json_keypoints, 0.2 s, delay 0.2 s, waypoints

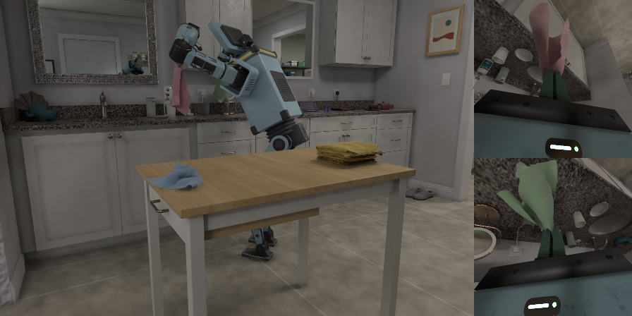R 455 -249 1234, 47 0 -88, -1 100 0, 3. L 457 231 1235, 47 1 -88, -1 100 0, 3. Base. Camera -763 1892 1017, 44 -88 -18, -89 -45 -1
{"right": {"points": [398.4, -249.6, 1339.9, 455.2, -260.6, 1234.1, 455.0, -237.9, 1234.1]}, "left": {"points": [400.5, 230.5, 1340.9, 456.7, 242.9, 1234.9, 456.9, 219.6, 1234.9]}, "base": [0.0, 0.0, 0.000]}

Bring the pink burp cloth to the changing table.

{"right": {"points": [399.8, -249.4, 1339.2, 456.4, -260.6, 1233.3, 456.2, -237.6, 1233.3]}, "left": {"points": [403.7, 230.7, 1341.2, 458.8, 243.7, 1234.7, 459.1, 219.3, 1234.7]}, "base": [28.5, 10.8, 0.133]}
